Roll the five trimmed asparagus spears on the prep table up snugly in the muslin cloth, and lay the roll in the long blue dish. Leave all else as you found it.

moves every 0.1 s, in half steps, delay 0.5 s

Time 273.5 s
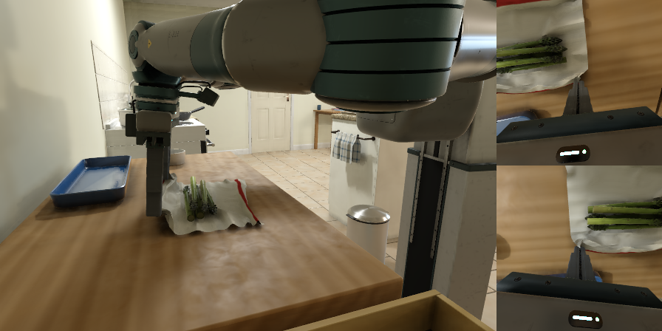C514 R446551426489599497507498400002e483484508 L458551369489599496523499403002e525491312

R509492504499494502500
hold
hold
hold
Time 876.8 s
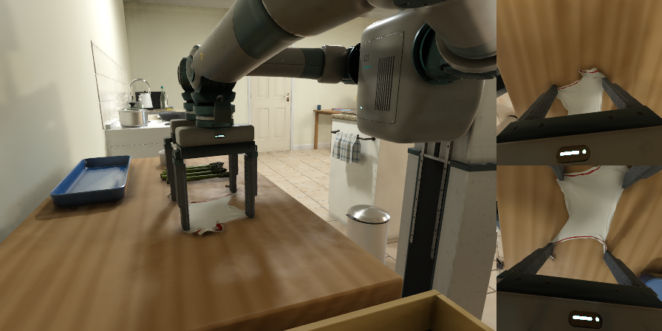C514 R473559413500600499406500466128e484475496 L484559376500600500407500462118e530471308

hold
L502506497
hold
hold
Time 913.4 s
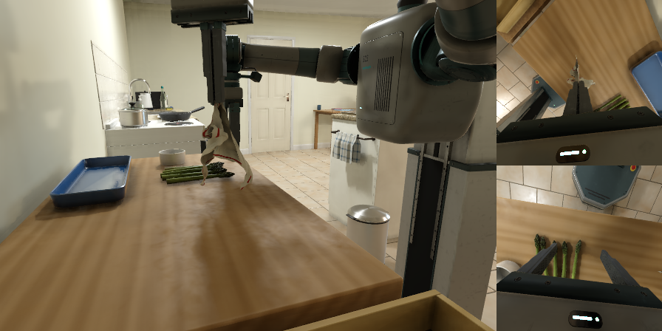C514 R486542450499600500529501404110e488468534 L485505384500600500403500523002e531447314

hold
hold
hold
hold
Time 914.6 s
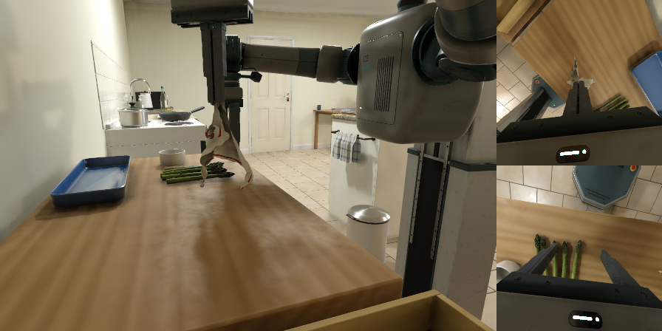C514 R486542450499600500529501404110e488468534 L485505384500600500403500523002e531447314

hold
hold
hold
hold
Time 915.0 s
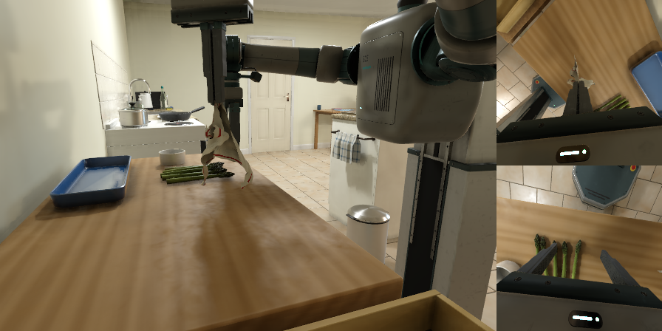C514 R486542450499600500529501404110e488468534 L485505384500600500403500523002e531447314

hold
hold
hold
hold
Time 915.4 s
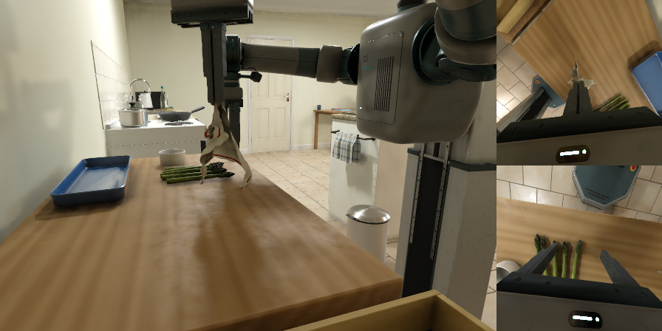C514 R486542450499600500529501404110e488468534 L485505384500600500403500523002e531447314

L530500477500502500500
L557502451500504500500
L573502433500506500500e565512438
L574500432
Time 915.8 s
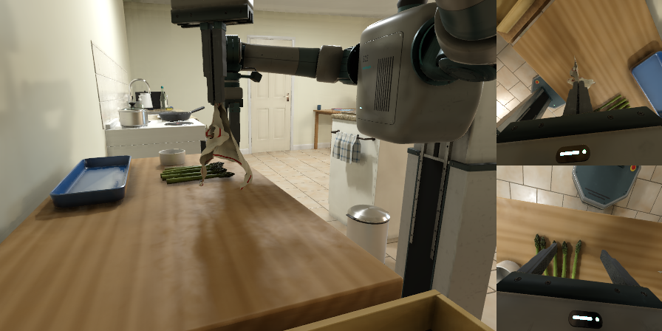C514 R486542450499600500529501404110e488468534 L485505384500600500403500523002e531447314

L569502440498506499500
L562504447
L553506456498506499500
L545504461
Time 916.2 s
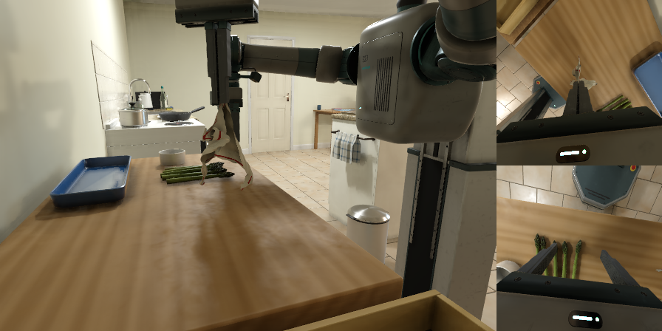C514 R486542450499600500529501404110e488468534 L488505381500600500403500523002e534448310

L538506468500506500500
L531506475
L524508482500506500500
L514510490
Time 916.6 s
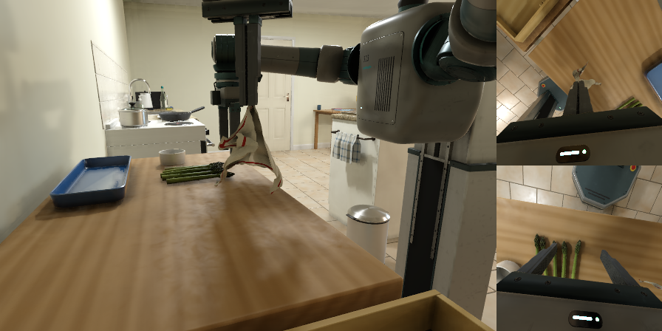C514 R486542450499600500529501404110e488468534 L500506370499600500404499526002e546451300

L504516498499506497500
L496522507498506499500
L486532514500508500500
L477540521500508500500
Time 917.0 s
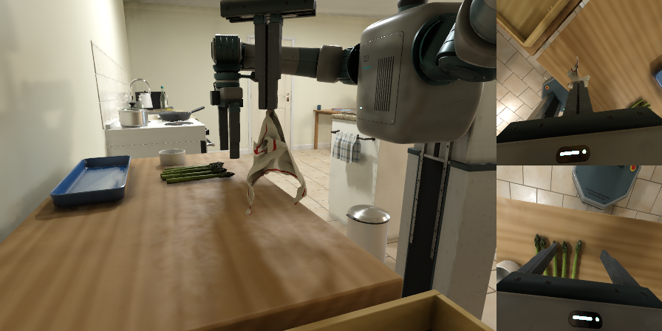C514 R486542450499600500529501404110e488468534 L507507364499600500404499529002e554454295

L470548523500508500500e466512516
L466554526500508500500
L464556529501508503500
L464556532501506503500
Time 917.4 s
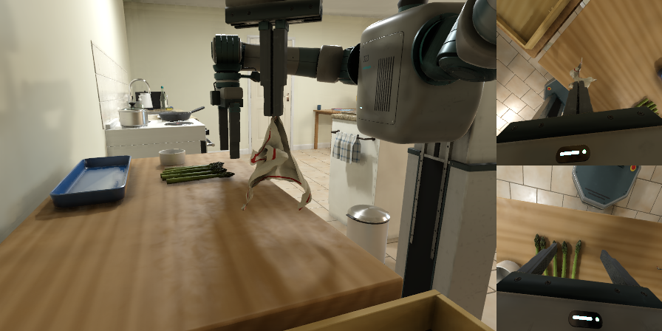C514 R486542450499600500529501404110e488468534 L508510363500600500405500532002e555456294

L463552533501506503500
L462548532500506500500
L456548533500506500500
L452548535499506502500
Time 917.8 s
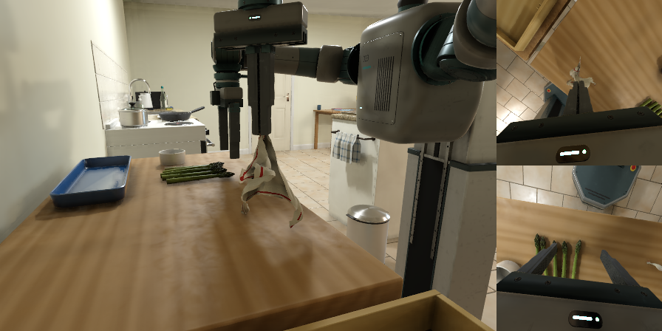C514 R486542450499600500529501404110e488468534 L503518366501600500407501537002e549458296

L451548537499506502500
L450548539501506503500
L450546539502506501500e453516538
L450546536501506503500e455516539
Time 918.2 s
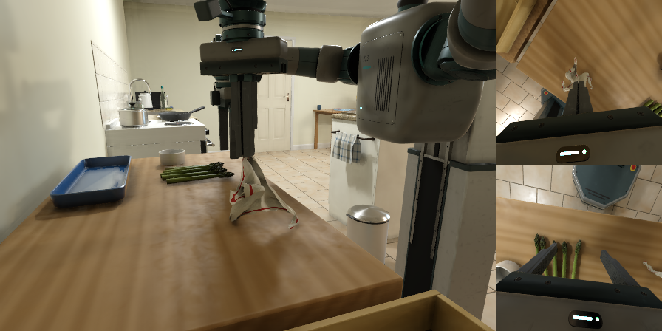C514 R486542450499600500529501404110e488468534 L496527371500600500408500540002e542461300

L450542536499506502500
L452540535499506502500
L455538535
L458534534
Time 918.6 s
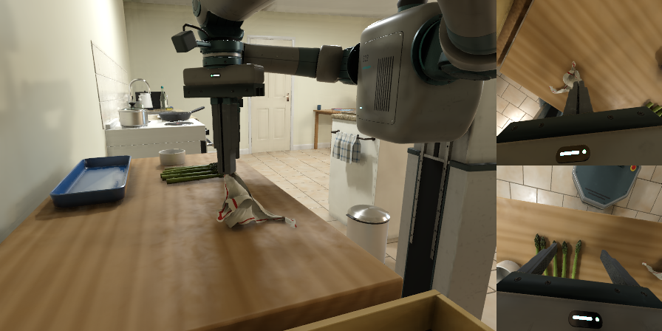C514 R486542450499600500529501404110e488468534 L488536376501600500410501543002e533465305

L458532534
L458530534
L458530534
L458530534
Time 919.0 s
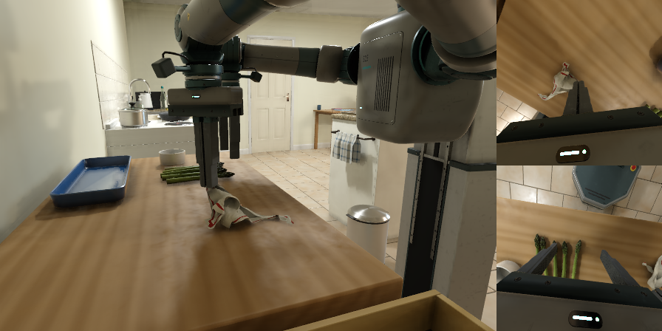C514 R486542450499600500529501404110e488468534 L479544382500600499411501546002e526468312

L459528533
L460524531
L463524531
L465520527
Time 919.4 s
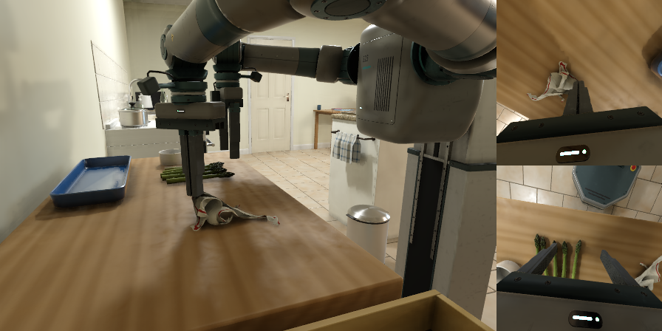C514 R486542450499600500529501404110e488468534 L471550388500600499412501547002e519471319

L475514519
hold
hold
L502498501
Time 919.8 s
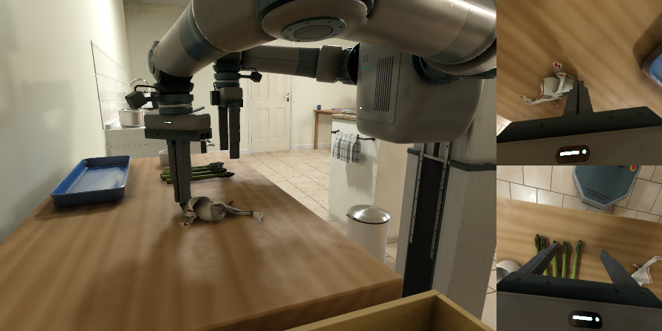C514 R486542450499600500529501404110e488468534 L464555393500600499412501547002e514475326

hold
hold
hold
hold
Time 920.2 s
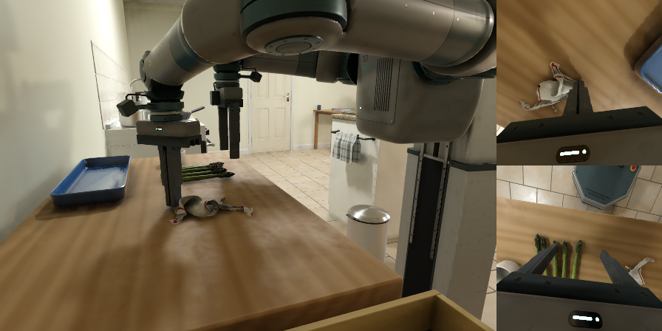C514 R486542450499600500529501404110e488468534 L459558397500600499412500547002e510477331

L503498499
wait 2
R505500482500510500494 L503498499500500500514
R508500462500520500488e490494457 L503498499500500500508
R509500446500526500500
R509498443500528500494
R509498443500528500500 L502496501500500500497
R509498446500530500493
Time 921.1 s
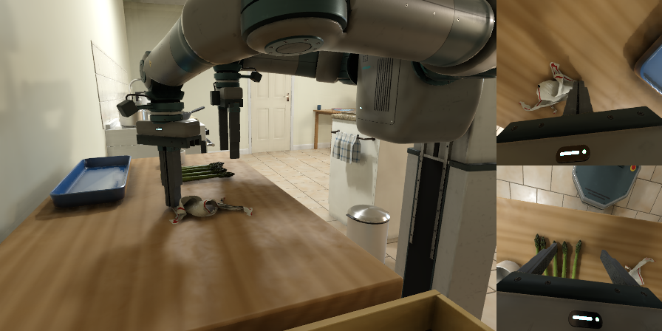C514 R486542450499600500529501404110e488468534 L459558397500600500412500547002e510477331

R508500448499530502500 L502486501500500500506
R507500450499530502494 L503476499e499486502
R506500448499530502500 L503470499e502482501
R508500448500528500494 L504468501e503480499
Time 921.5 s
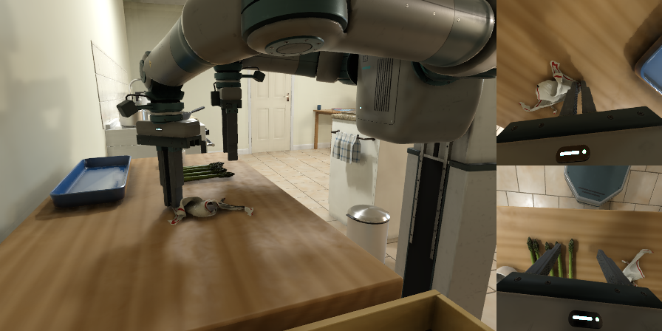C514 R487542442499600501516501401092e486467526 L459558396500600500412500547010e511477330

R506502448500528500500 L504476501
R503498449497528501494 L502478501501502498505
R502500451497530501500 L503488502506512492500
R501502452499530502493 L505492503510524485504
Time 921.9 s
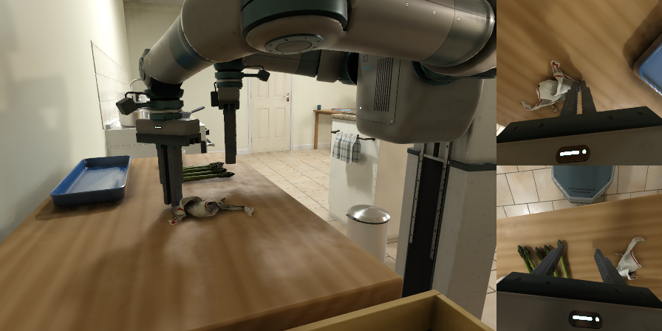C514 R488542433499600501498501400079e485466517 L459556396500600500412500547009e511476330

R499502454499530502500 L508496503513534480500
R499502454499530502496 L508498503514536478506
R499502454500528500500 L508498498513538477500
R497502455500528500495 L508496498513538477505
